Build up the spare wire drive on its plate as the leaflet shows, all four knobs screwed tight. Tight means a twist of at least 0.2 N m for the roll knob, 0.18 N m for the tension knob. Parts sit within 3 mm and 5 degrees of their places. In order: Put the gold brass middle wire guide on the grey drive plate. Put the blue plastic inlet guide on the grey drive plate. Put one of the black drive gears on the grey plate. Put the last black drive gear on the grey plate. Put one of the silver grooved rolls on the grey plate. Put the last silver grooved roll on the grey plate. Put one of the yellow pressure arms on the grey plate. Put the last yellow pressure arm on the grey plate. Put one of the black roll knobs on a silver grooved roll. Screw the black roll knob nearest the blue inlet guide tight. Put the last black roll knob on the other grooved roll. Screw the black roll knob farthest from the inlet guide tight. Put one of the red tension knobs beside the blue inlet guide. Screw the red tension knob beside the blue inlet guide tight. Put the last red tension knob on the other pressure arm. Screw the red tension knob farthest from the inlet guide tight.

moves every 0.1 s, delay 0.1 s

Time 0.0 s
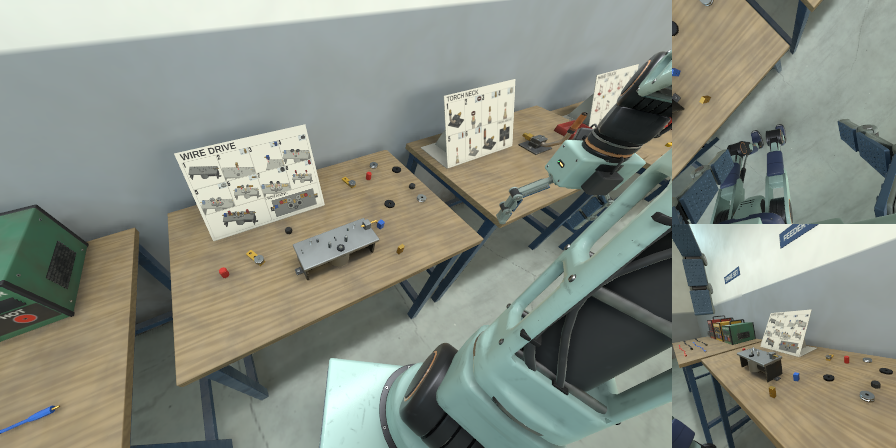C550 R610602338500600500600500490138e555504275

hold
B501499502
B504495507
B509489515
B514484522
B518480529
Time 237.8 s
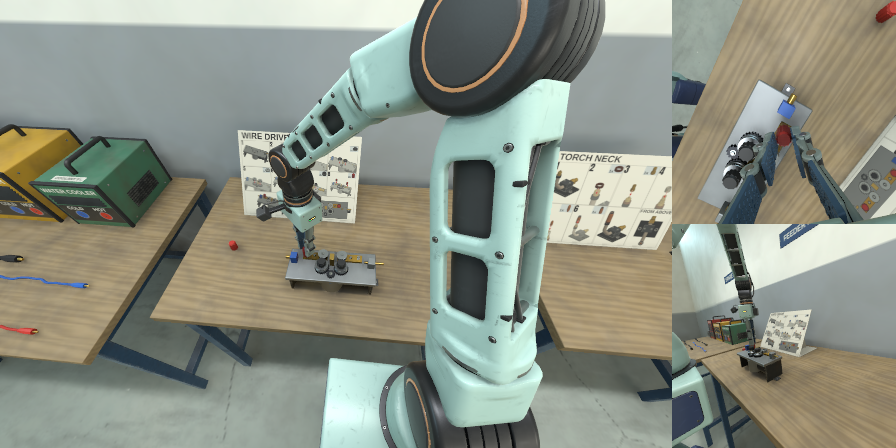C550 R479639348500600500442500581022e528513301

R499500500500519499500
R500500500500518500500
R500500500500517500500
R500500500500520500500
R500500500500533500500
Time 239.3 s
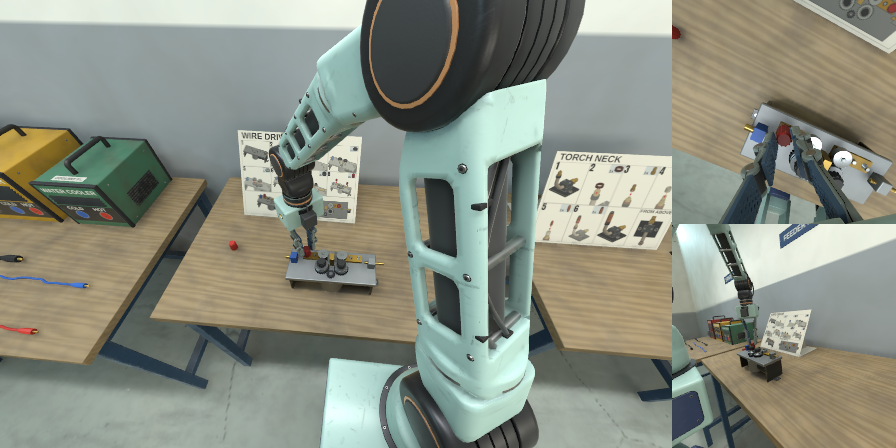C550 R479639348500600500584500555022e518512295

R500500500500500500500
hold
hold
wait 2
R500500500500500500490
hold
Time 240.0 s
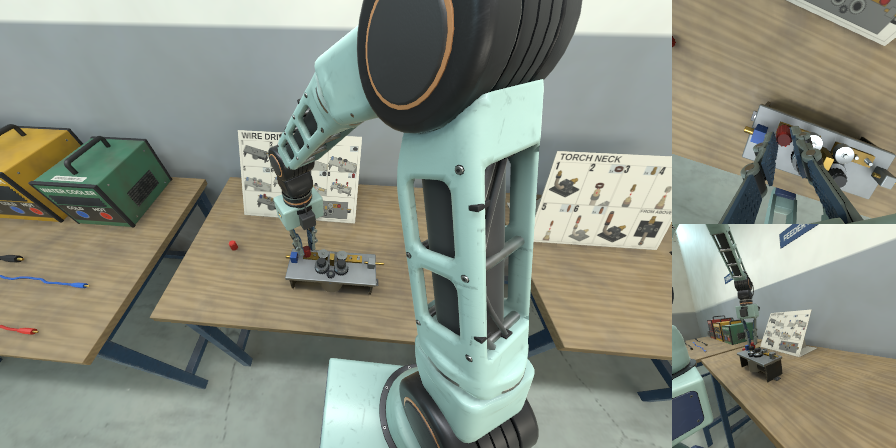C550 R479639348500600500586500552022e518512295

R500500500500502500500
R500500500500508500500
R500500500500514500500
R500500500500516500500
R500500500500516500500
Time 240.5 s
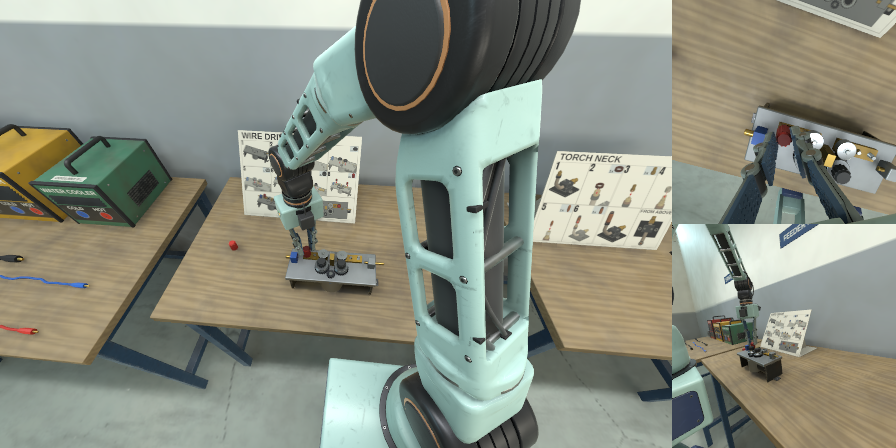C550 R479639348500600500591500542021e517512294

R500500500500513500500
R500500500500511500500
R500500500500507500500
hold
hold
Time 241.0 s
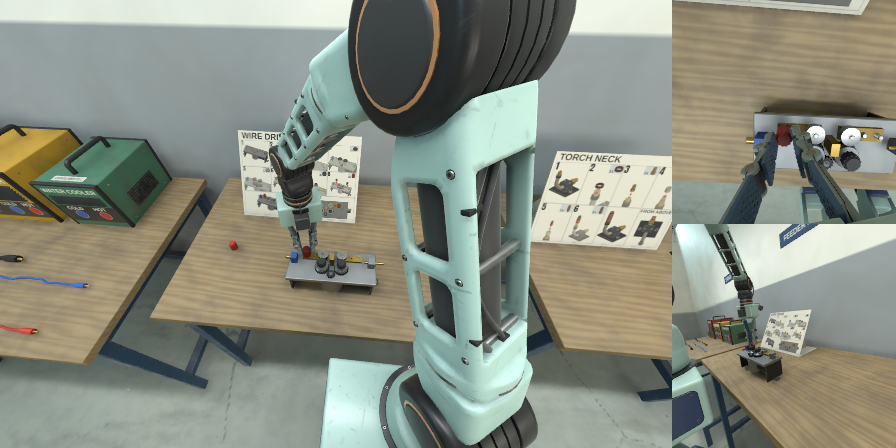C550 R479639348500600500597500522022e516511294

hold
hold
R500500500500505500500
R500500500500509500500
R500500500500511500500
R500500500500511500500
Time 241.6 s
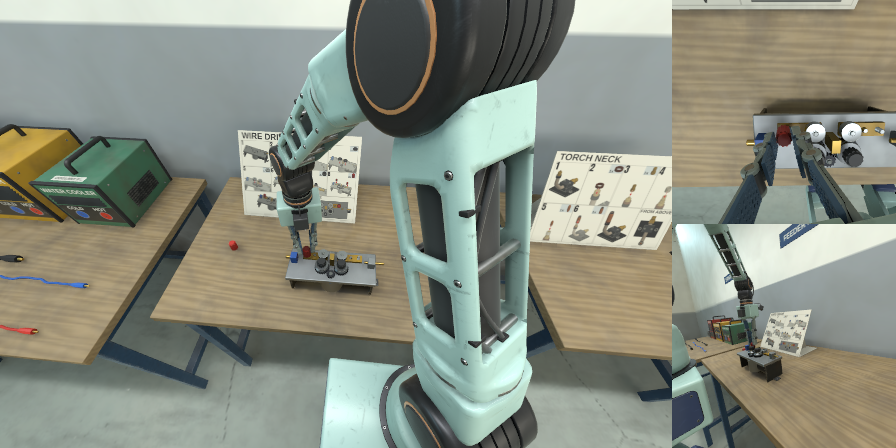C550 R479639348500600500599500514022e516511293

hold
hold
R500500500500501500500
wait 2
R500500500500506500500
R500500500500512499500
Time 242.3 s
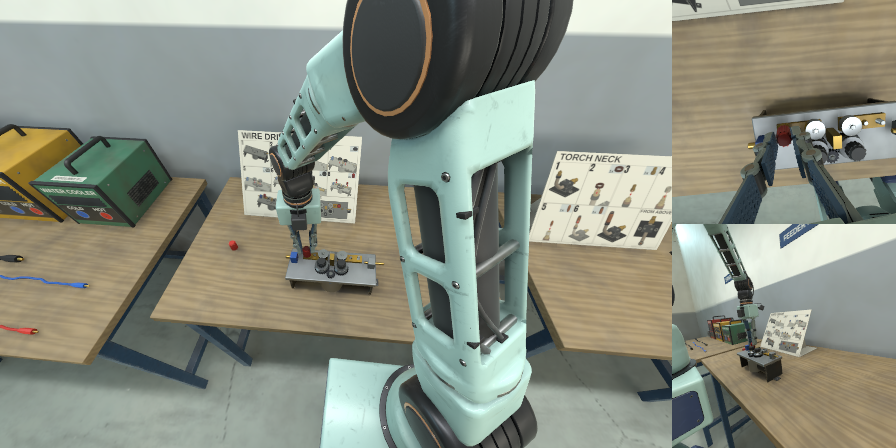C550 R479639348500600500600500506022e515511293

R500500500500515499500
R500500500500514500500
R500500500500508500500
R500500500500503500500
hold
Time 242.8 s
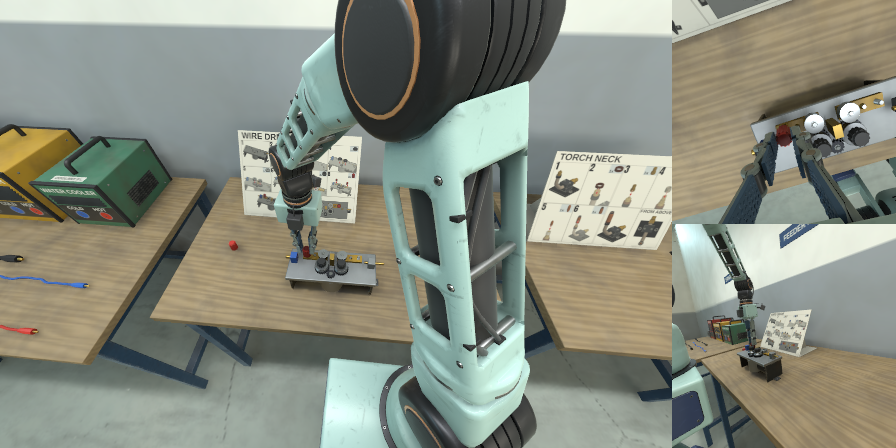C550 R479639348500600500599500485022e514512292

hold
hold
R500500500500520500500
R500500500500541500500
R500500500500548500500
R500500500501544499500
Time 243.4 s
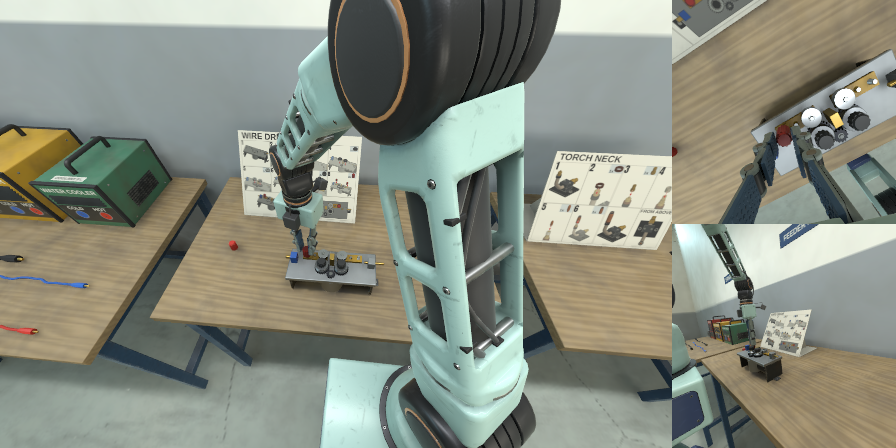C550 R479639348500600499590500456023e512512292

R500500500501528499500
R500500500500511500500
hold
hold
hold
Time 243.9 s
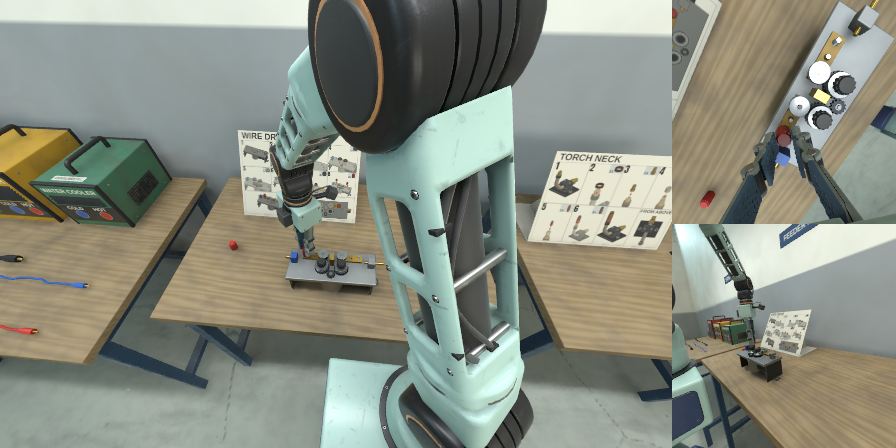C550 R479639348500600500563500423022e510512290

R500500500500500500510
hold
hold
hold
R500499500
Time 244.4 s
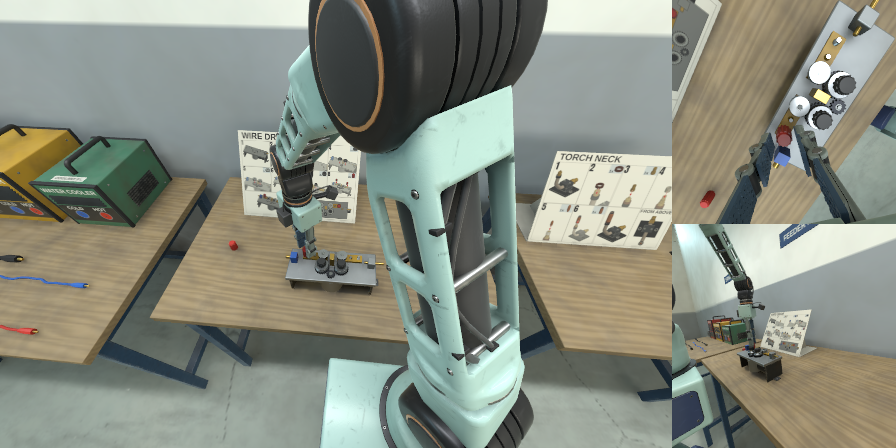C550 R479639348500600500563500423032e510512290

hold
R500494500
R500485500
R490477504500495500500
R474475509500487500500
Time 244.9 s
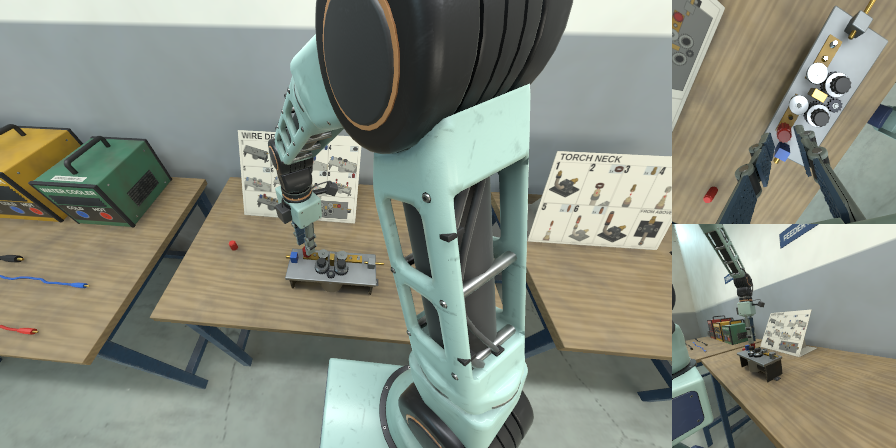C550 R478634348500600500564500423032e511510288

R459484513500480500510
R451501516500476500500
R446513518500473500500
R444519518500472500500
R446520517500472500500
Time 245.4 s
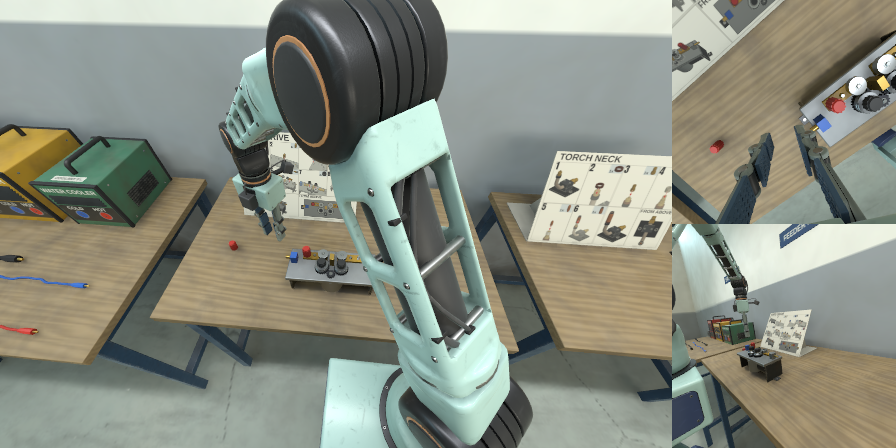C550 R454632356501600499590499457038e503517295

R446520517500473501500
R446520518501473502500
R446521517501473502500
R449525516501475501500
R455531515501478501500
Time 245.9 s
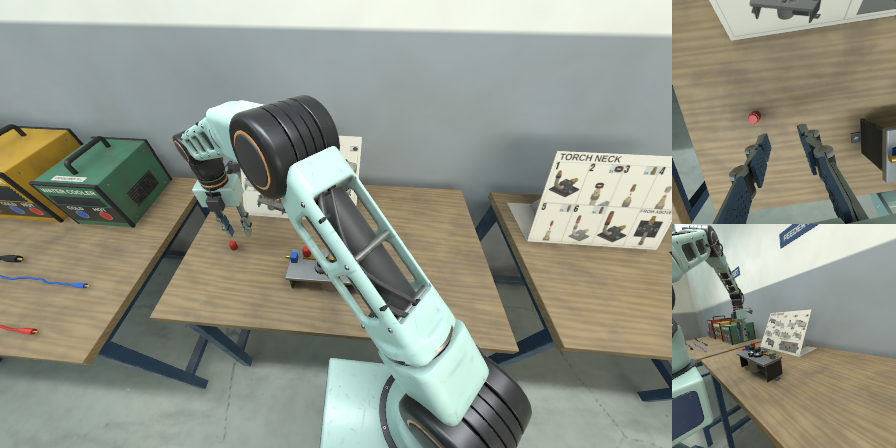C550 R424643366501600499600499507042e486539310

R468531511500484501500
R485527506501492501500
R495519502501497501500
R499508500
hold
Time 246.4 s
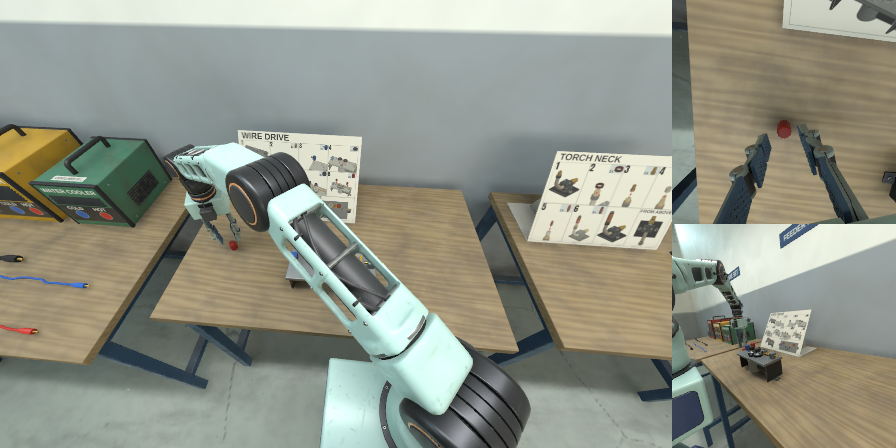C550 R413656369501600500596499527042e476560315

R500500500
hold
R500504501
R501510502
R501515502
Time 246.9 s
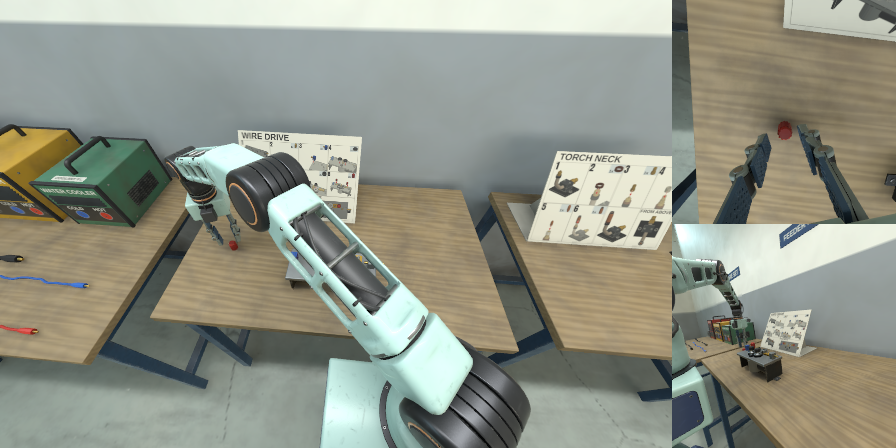C550 R413658370500600500596500527042e476560315

R501517501
R500513501
R500506500
hold
hold
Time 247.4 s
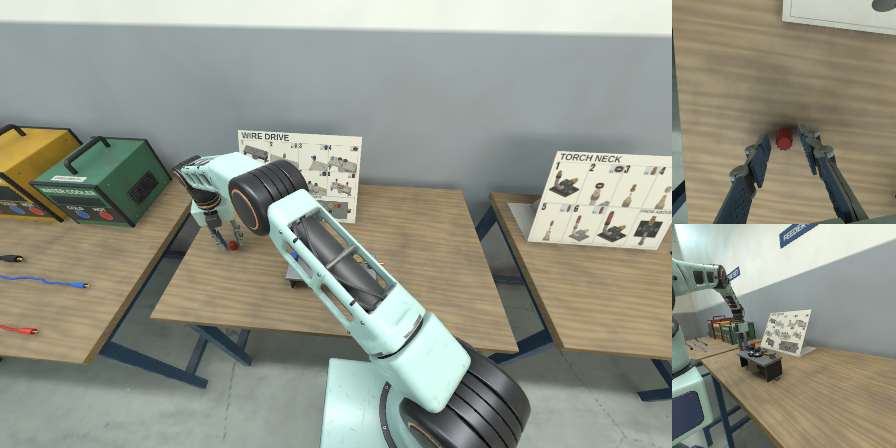C550 R413664370500600500596500527042e475564316

R500500500500500500460
R500500500500500500460
R500500500500500500460
hold
hold
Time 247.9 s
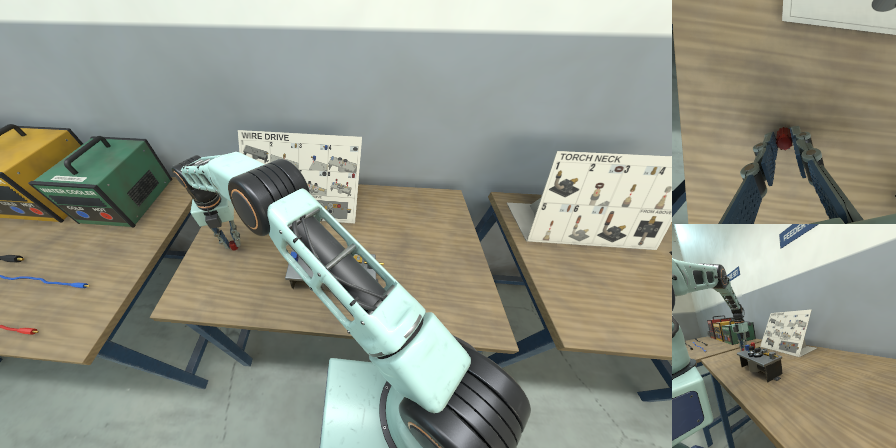C550 R413664370500600500596500527022e475564316

hold
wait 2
R500489500
R501476500
R504459499
R508449498
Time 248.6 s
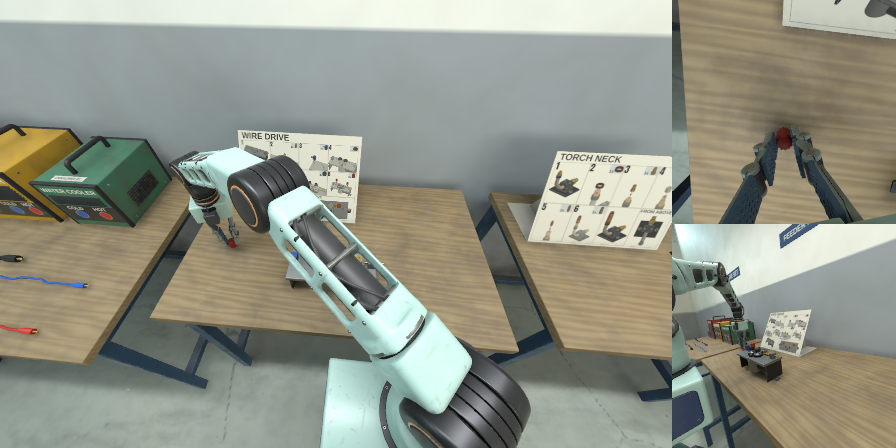C550 R413659370500600500596500527021e476561315

R520447495500499500500
R533451492499498500500
R545463489499498500500
R554476487499497499500
R559487485499497499500
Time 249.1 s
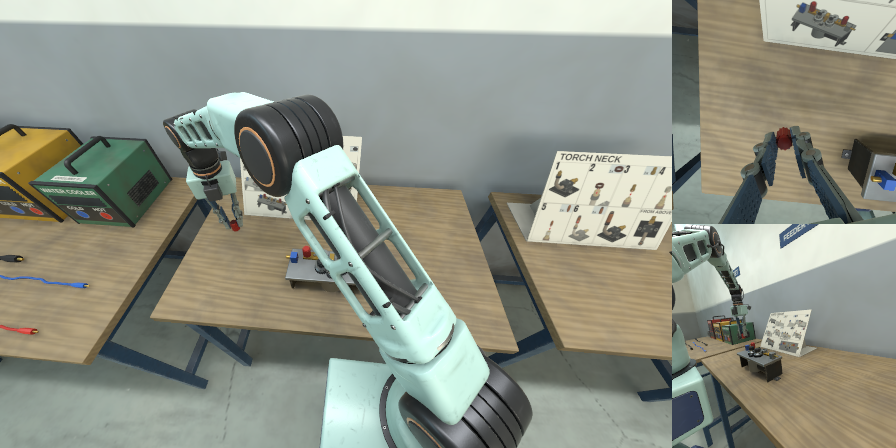C550 R427633367499600501596501529022e489536309

R559492485499497499500
R561494485499497499500
R560495486499497499500
R560495485499497499500
R560495485499497499500
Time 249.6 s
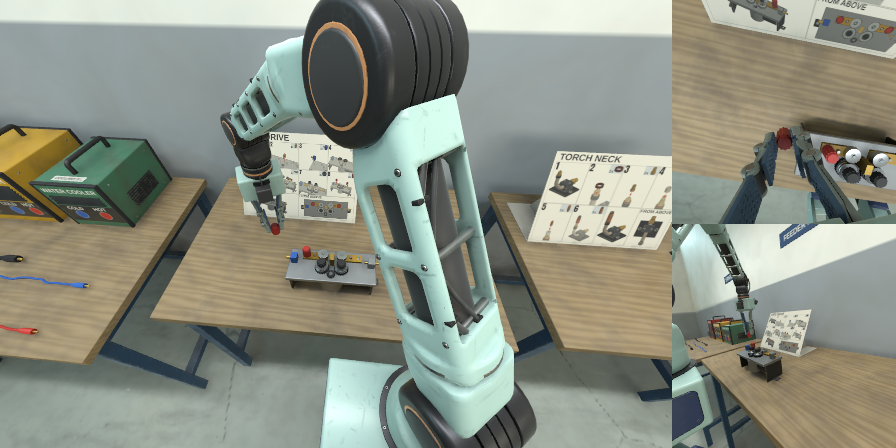C550 R460628359499600501594501534021e510516299

R561494485500497499500
R561494485500497499500
R559496486499497499500
R560498486499497499500
R558504486499497499500
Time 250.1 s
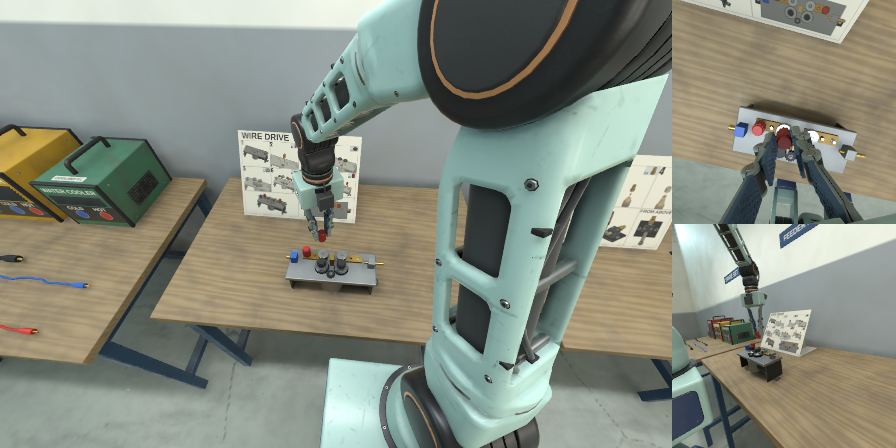C550 R493626351499600501592500540021e526506285

R552511487499498499500
R532518492
R513521497
R503516499500499499500
R500508500
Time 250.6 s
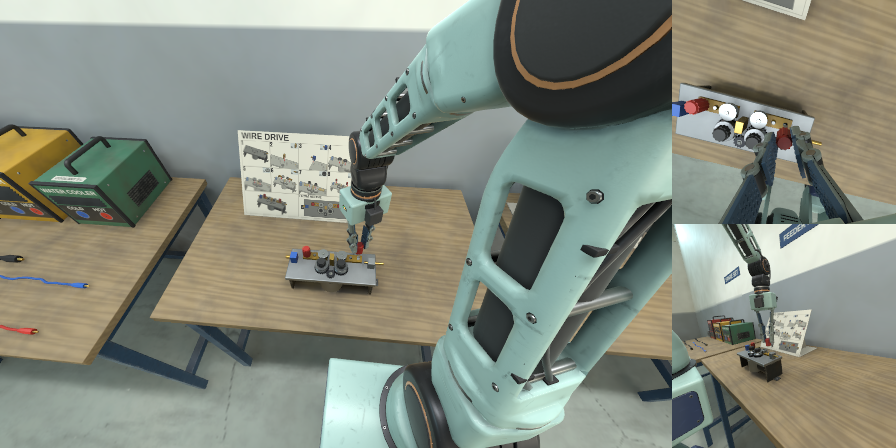C550 R515633345500600500591500543021e532504282

R500505500
R500505500
R500503500
R500501500
hold
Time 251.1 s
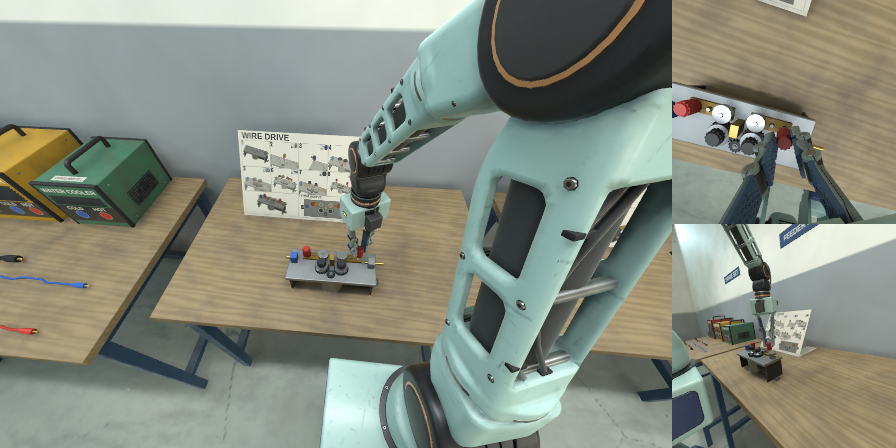C550 R516636345500600500590500543021e531505284

hold
R500501500
R500503501
R501505501
R501504501
R500503500
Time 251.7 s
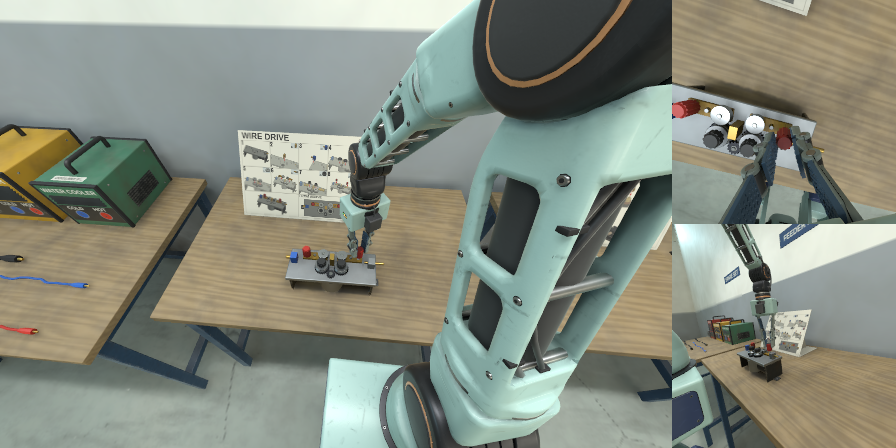C550 R516637346500600500590500543021e531506285

R500503500
R500503500
R500502500
R500501500
R500502500
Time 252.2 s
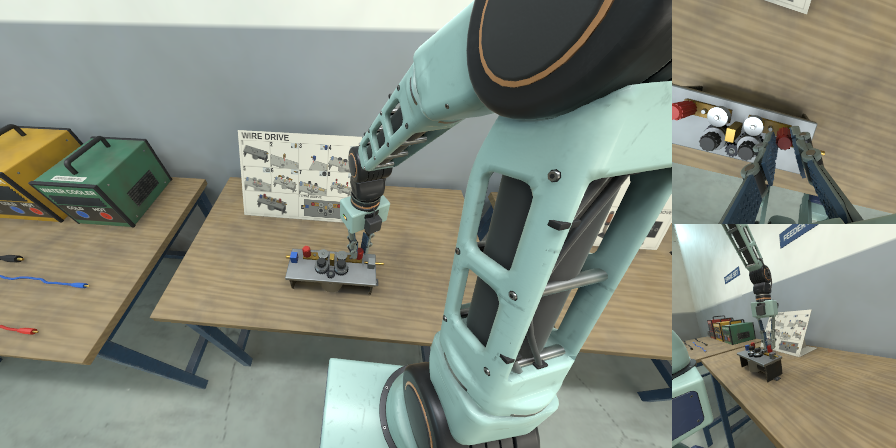C550 R516639346500600500590500543021e531506286

R500503500
R500503500
R500500500
hold
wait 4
R500500500500522500504
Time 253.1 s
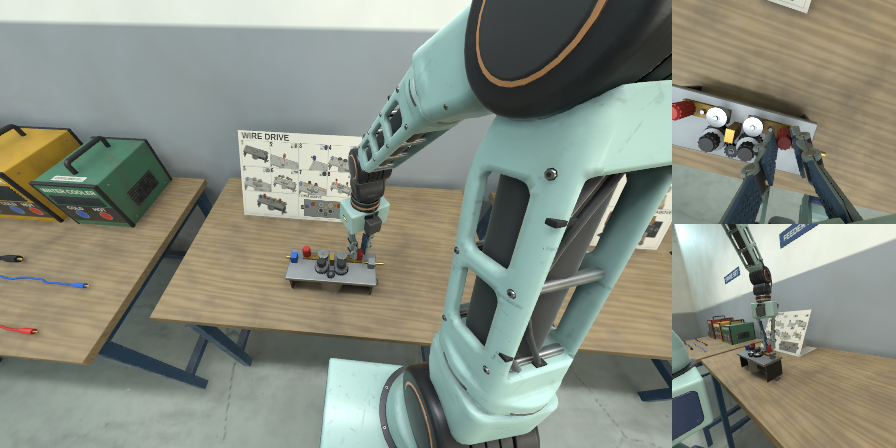C550 R516640346500600500590500543021e531506287

R500500500500544500500
R500500500500551500500
R500500500500551500500
R499500500500551500500
R499500500500551499500
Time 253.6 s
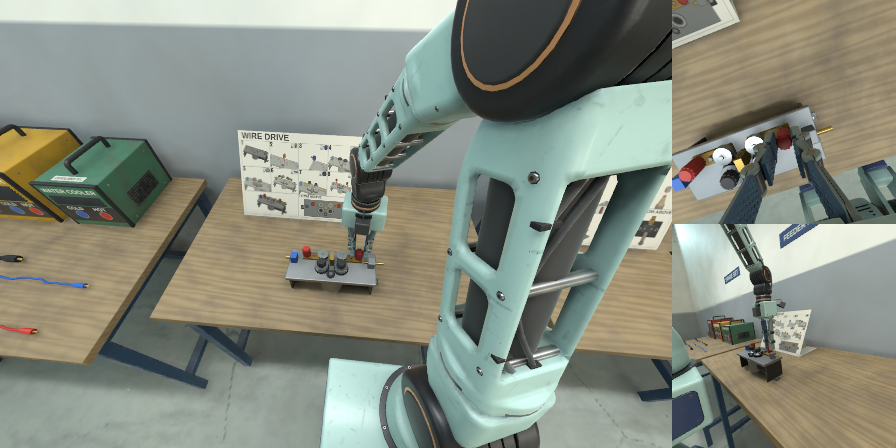C550 R516640346500600500596500473022e528506286

R499500500500551499500
R499500500500552500500
R499500500501551500500
R499500501501550500500
R498500501501552500500
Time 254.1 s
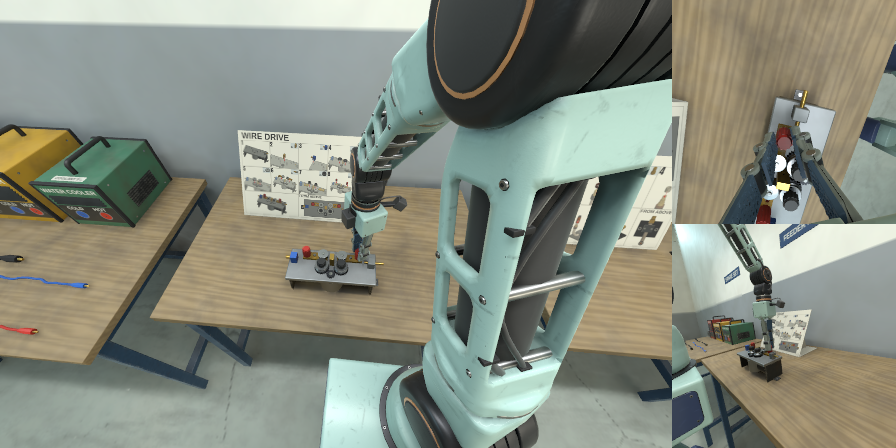C550 R516640345500600500531500405022e524506285

R498500501500551500500
R499500501501552500500
R499500502501549500510
R499499502501530500508
R500498500500507500500
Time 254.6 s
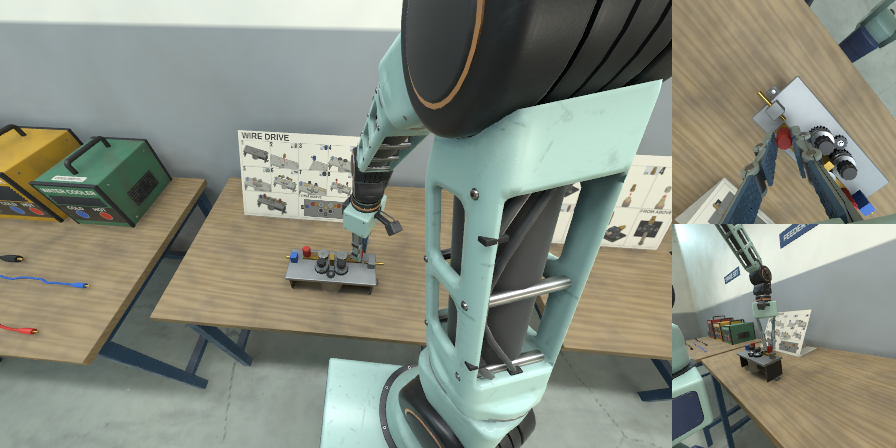C550 R516640345500600500440500420024e520507285

R500498499500478500500
R500499500500455500500
R500500500500446500500
R500500500500445500500
R500500500500444500500
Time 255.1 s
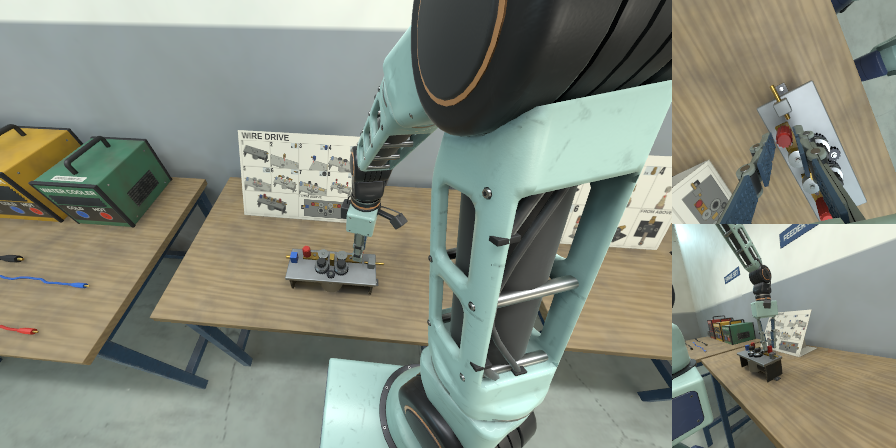C550 R516639345500600500481500402030e523506284

R500500500499446500500
R500500500499445500500
R500500500500446501500
R500500500500445501500
R500500500500445500500
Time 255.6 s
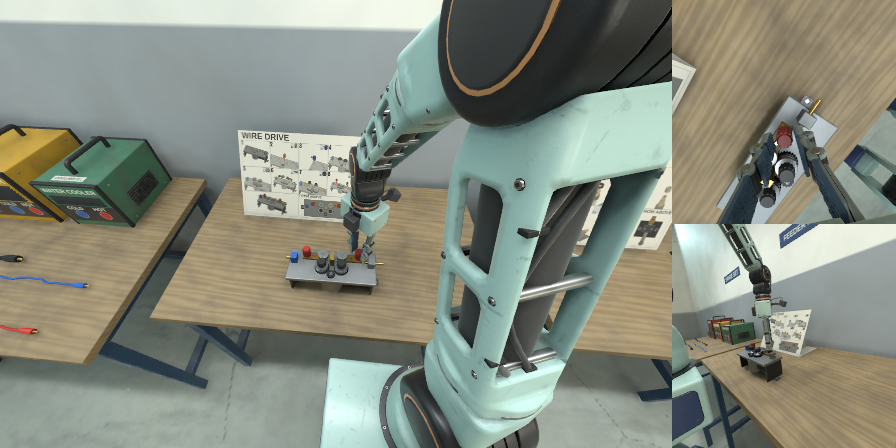C550 R516639345500600500576500435030e527506285

R500500500500445500500
R500500500499444500500
R500500500499446500500
R500500500500446501500
R500500500500445501500
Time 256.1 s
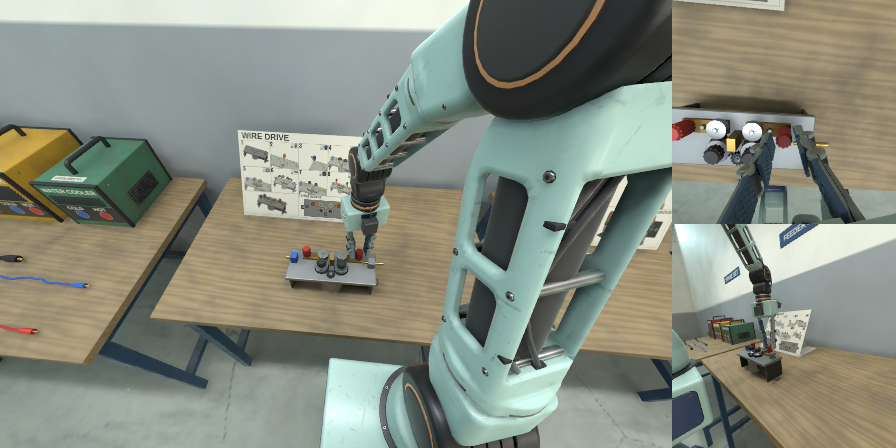C550 R516639345500600500594500534030e531506286

R500500500500445500500
R499500500500446500500
R500500500500445500500
R500500500500445500500
R500500500500445500500
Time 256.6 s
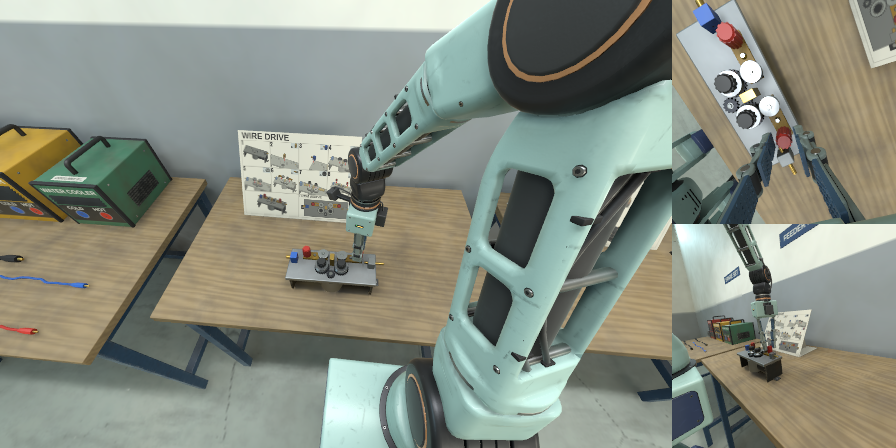C550 R516639345500600500519500598030e535506287

R500500500500446501500
R500500500500445501500
R500500500500445500500
R500500500500450500500
R500500500500468500500
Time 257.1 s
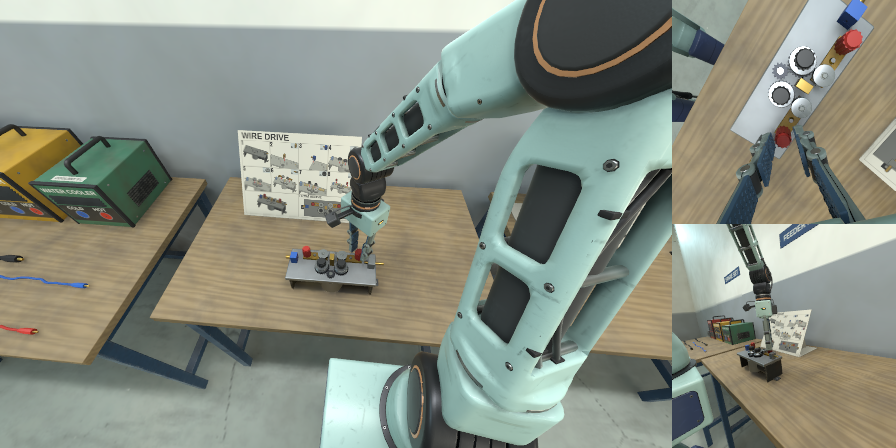C550 R516639345500600500424500565030e539507288

R500500500500489500500
hold
hold
R500500500500502500487
R500500500500506500500
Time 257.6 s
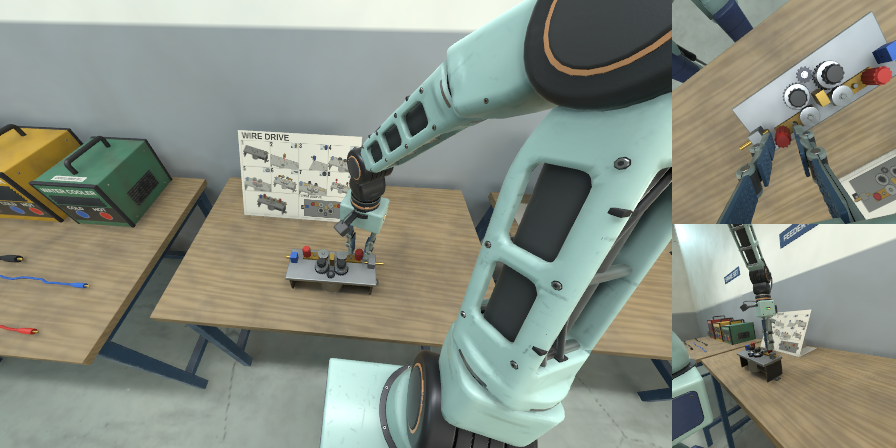C550 R516639345500600500409500541030e541507289

R500500500500524500500
R499500500500544500500
R499500500500554500500
R499500500500554500494
R499500500500554500500
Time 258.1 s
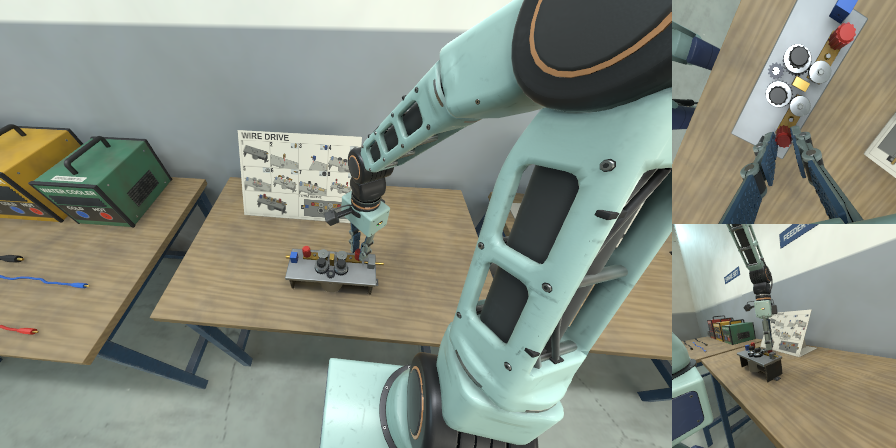C550 R516639345500600500445500584022e538507288

R499500500500555500500
R499500500500555500500
R499500501500554499500
R499500501500554499500
R499500501500555500500
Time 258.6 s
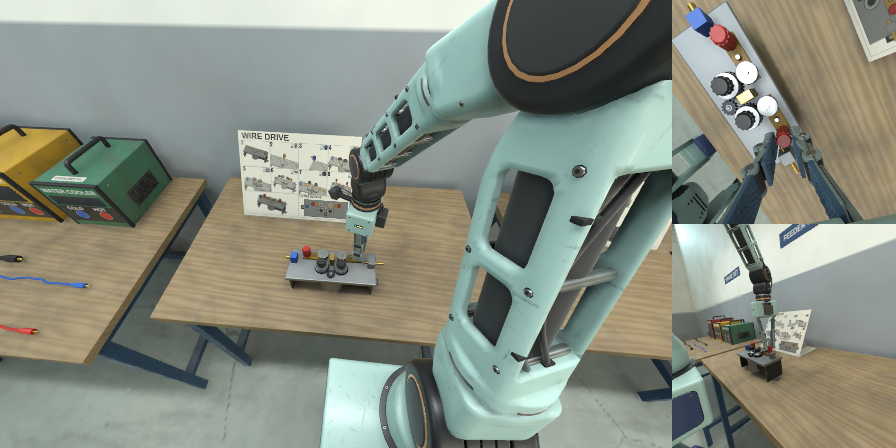C550 R516639345500600500544500590022e534506287

R499500501501555500500
R499500501501554500500
R500500501501554500500
R500500501500554500500
R500500501500554500500
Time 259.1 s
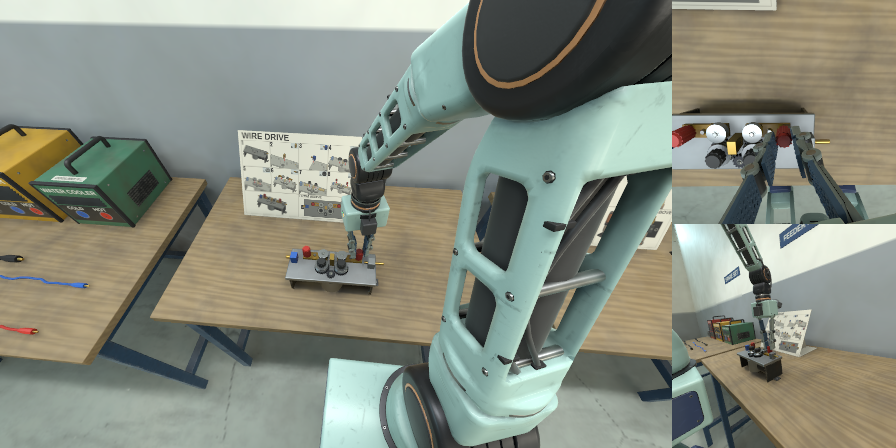C550 R516639345500600500600500507022e530506286

R500500501501555500500
R500500501501555499500
R500499501500554499500
R500499501500554500500
R500499500501555500500
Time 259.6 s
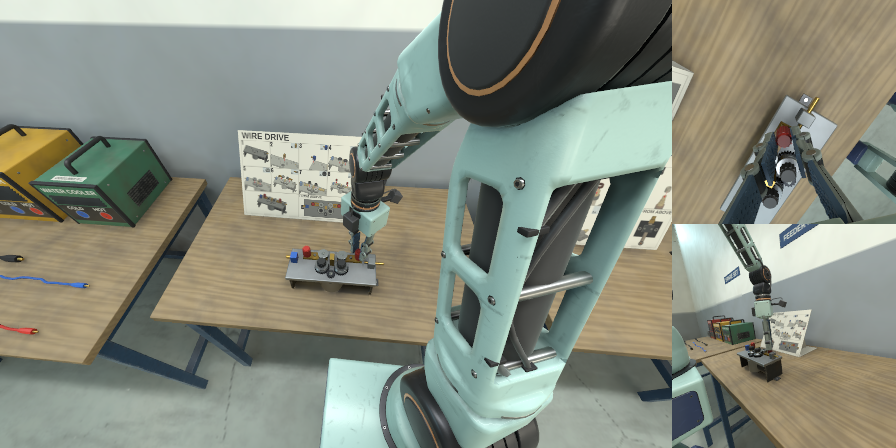C550 R516639345500600500557500418022e526506285

R500499500501555499500
R500499500500553499500
R500499500500539500500
R500499500500525500500
R500499500500519500500
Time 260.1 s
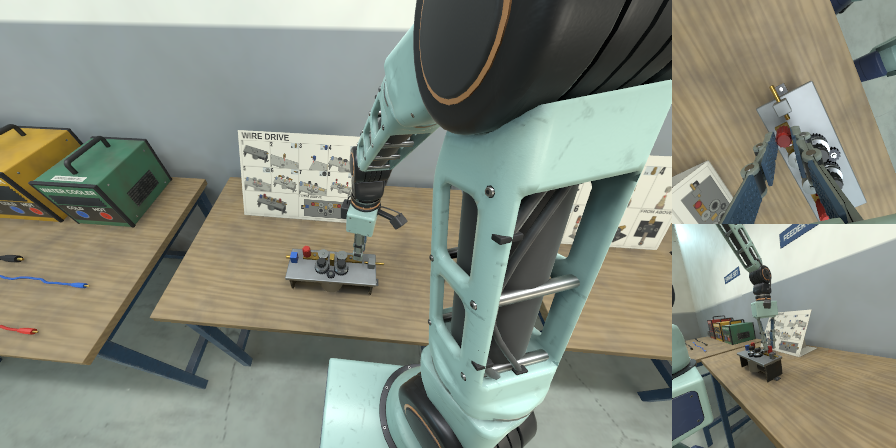C550 R516639345500600500467500406022e523506284

R500499500500518500500
R500499500500518500500
R500499500500517500510
R500499500500511500507
R501499500500501500500
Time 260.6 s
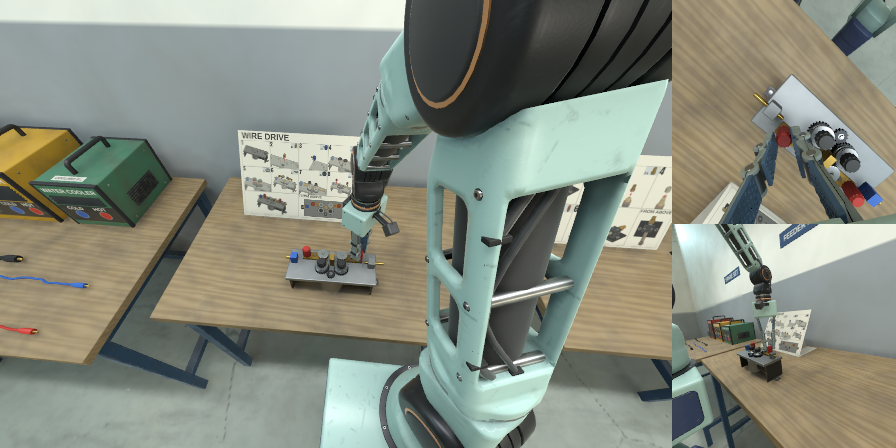C550 R516639345500600500436500423023e521506284

R501500500500478500500
R500501500500456500500
R500501500500447500500
R500500500500446500500
R499500500500445500500
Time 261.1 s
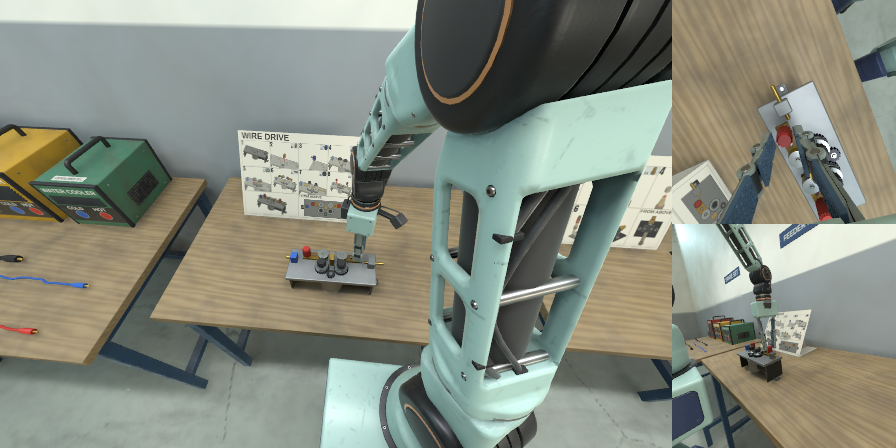C550 R516639345500600500482500402029e523506285

R500500500500445500500
R500500500500445501500
R500500500499446501500
R500500500499445500500
R500500500500445500500
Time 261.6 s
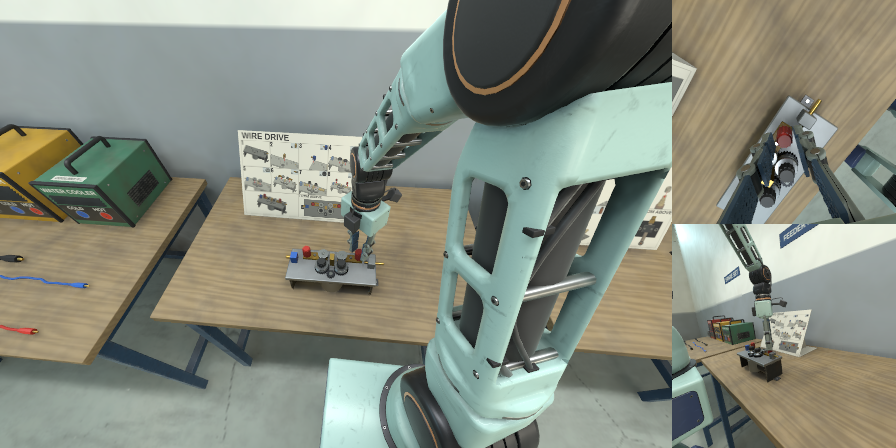C550 R516639345500600500576500435029e527506286

R500500499500445500500
R500500499500445500500
R500500500500445501500
R500500500499445501500
R500500500500446500500
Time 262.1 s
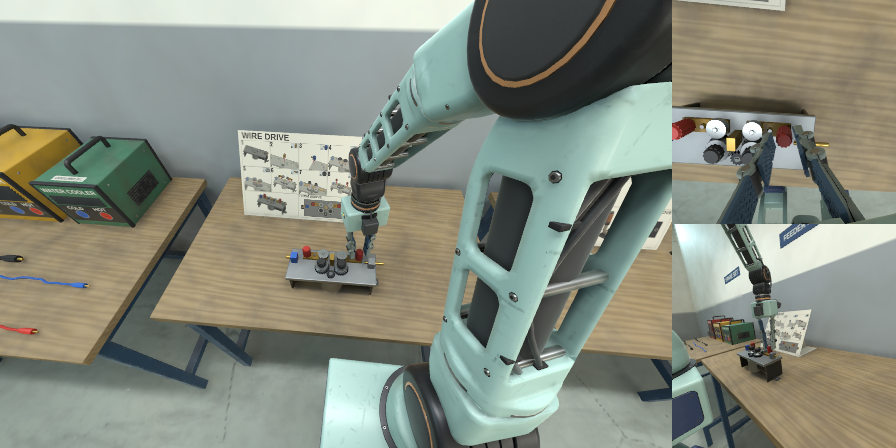C550 R516639345500600500594500534029e532506286

R499500501500445500500
R500500500500446500500e503500501
R500500500500446500500
R499500500500445500500
R500500500500444500500
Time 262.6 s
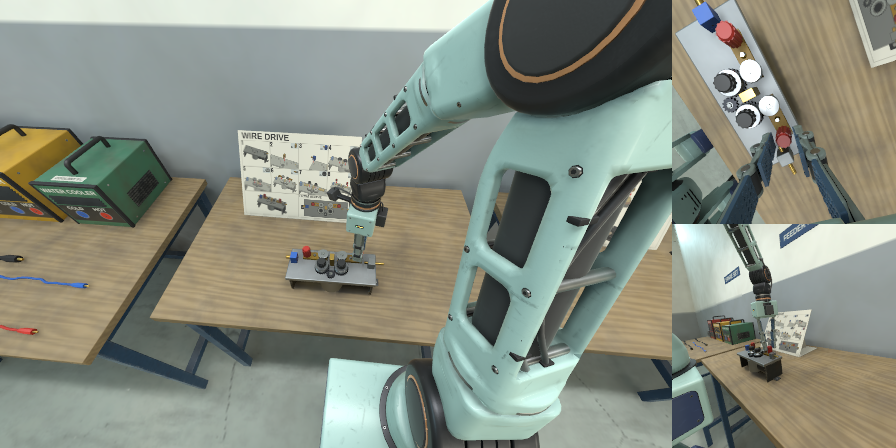C550 R516639345500600500519500598029e534506287

R500500500500445501500
R500500500500446501500
R500500500500445500500
R500500500500449500500
R500500500500468500500
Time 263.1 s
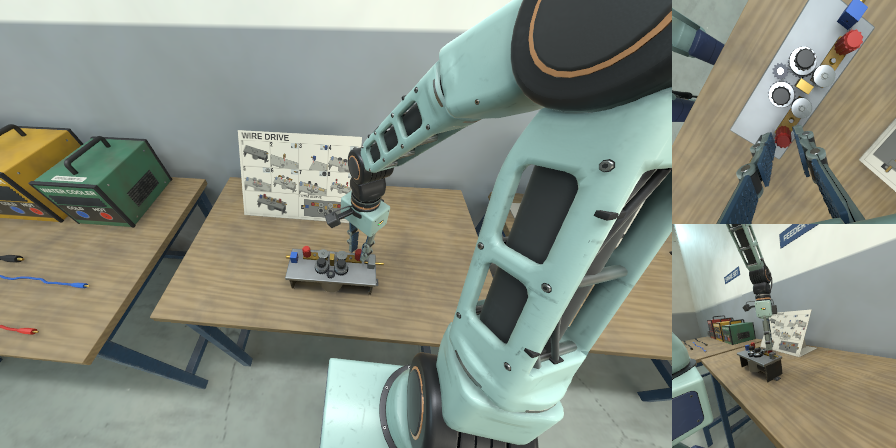C550 R516639345500600500424500565029e539507288

R500500500500489500500
hold
hold
R501500500500501500488
R501500500500506500500
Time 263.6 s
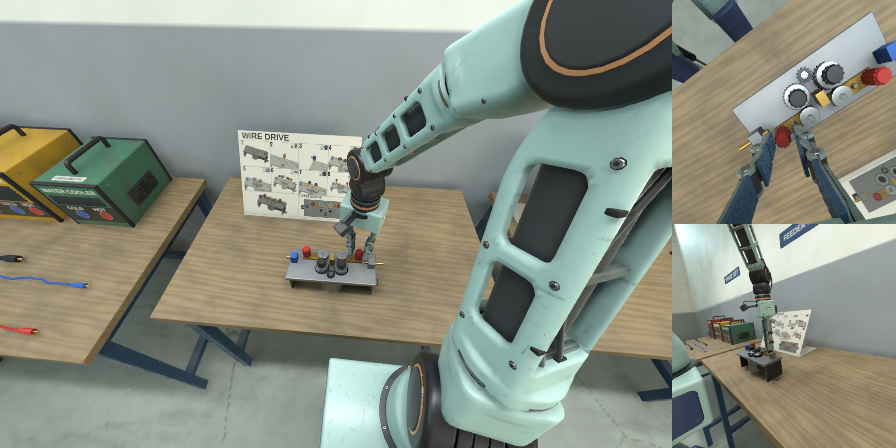C550 R516639345500600500409500541029e540507289

R500500500500525500500
R499500500500544500500
R499500500500553500500
R499500500500554500493
R499500500500555500504
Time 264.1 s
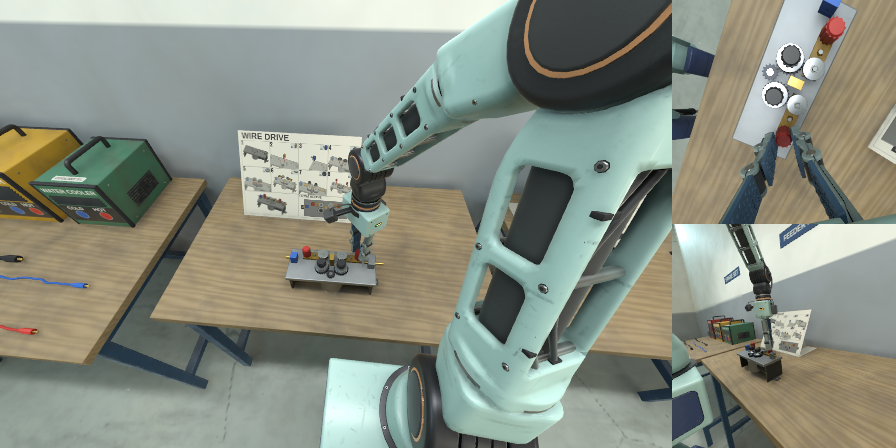C550 R516639345500600500454500589022e538506288

R499500500500555500500
R499500500500554500500
R499500501500555500500
R499500501500555499500
R499500501500555499500
